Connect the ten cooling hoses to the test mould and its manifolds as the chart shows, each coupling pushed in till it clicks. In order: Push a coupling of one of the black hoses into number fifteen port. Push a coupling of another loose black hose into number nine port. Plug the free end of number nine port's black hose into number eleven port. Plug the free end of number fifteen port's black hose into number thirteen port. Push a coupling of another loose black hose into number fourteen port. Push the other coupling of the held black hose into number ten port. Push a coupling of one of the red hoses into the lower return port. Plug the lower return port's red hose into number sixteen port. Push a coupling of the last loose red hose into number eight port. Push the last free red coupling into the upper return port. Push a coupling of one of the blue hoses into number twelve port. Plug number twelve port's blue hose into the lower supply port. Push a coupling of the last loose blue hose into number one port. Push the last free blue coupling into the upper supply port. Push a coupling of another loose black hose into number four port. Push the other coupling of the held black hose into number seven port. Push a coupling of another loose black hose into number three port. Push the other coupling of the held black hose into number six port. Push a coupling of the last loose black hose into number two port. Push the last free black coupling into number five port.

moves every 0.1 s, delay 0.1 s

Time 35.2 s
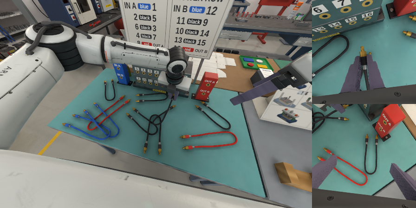C552 R584569314482594529585500552128e638530237 L529611346510596528593501465015e450531314 E510552

L505507522500492500500
L506507524
L506507522501499499500
L505504516501499499500
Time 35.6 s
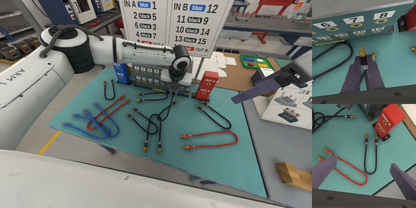C552 R584568314482594529585500552128e638530237 L531614356508596528596500472015e456534314 E510552

L503502510
hold
L500500501
hold
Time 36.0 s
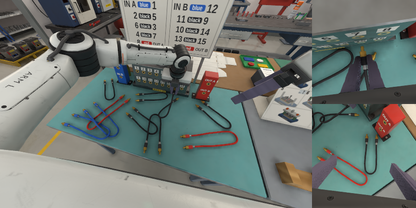C552 R584568314482594529585500552128e638530237 L532615359508595529596500472015e457535314 E510552

hold
hold
hold
hold
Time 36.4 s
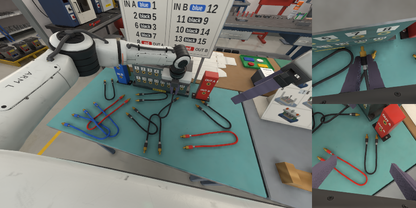C552 R584568314482594529585500552128e638530237 L532615359508595529596500472015e457535314 E510552

hold
hold
hold
L500500501
L500501502
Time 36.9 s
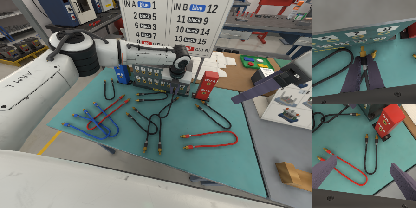C552 R584568314482594529585500552128e638530237 L532615359508595529596500472015e457535314 E510552

L501502502499501500500
L501502503
L501502503
L502501502
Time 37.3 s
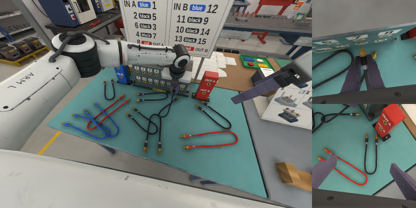C552 R584568314482594529585500552128e638530237 L532615360508596528596500471015e458536314 E510552

L502500503
L501500503
L500500502
L500500502
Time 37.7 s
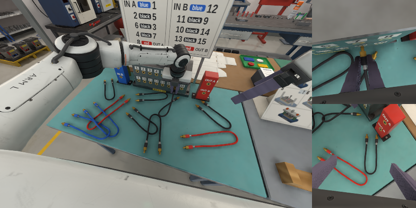C552 R584568314482594529585500552128e638530237 L533616361508596527596500471015e459536314 E510552

L500500503
L501500504
hold
L501500505
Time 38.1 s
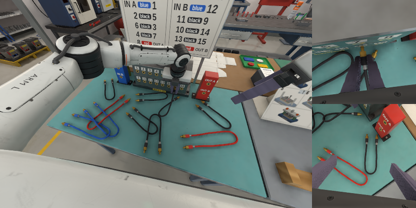C552 R584568314482594529585500552128e638530237 L533616361508596527596500471015e460537314 E510552

L501500506501500500500
L501500507
L502500508
L502500509
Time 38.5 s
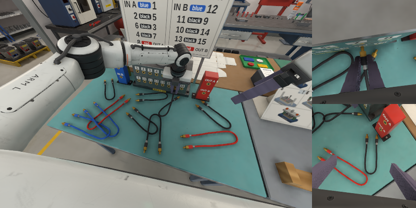C552 R584568314482594529585500552128e638530237 L533616361507596526596501471015e461537314 E510552

L502500510
L503501511
L500501502501500499500
hold
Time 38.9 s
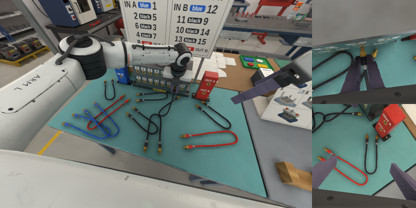C552 R584568314482594529585500552128e638530237 L533615361507596526596500471015e461537314 E510552

L500501502501500500500
hold
hold
hold
